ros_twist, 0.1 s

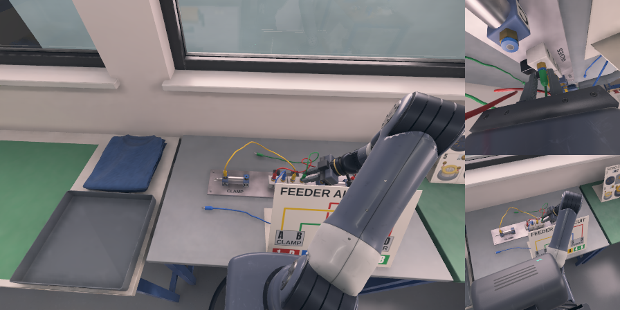R 486 -118 80, 13 64 -76, -98 21 0, 24. Base. Camera 17 157 781, 63 4 -78, 6 -100 0

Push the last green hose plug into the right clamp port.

twist: {linear: {x: -0.007, y: -0.034, z: 0.055}, angular: {x: 0.00, y: 0.00, z: 0.00}}
gripper: {position: 0.024}
cmd_vel: {linear: {x: 0.000, y: 0.000}, angular: {z: 0.00}}
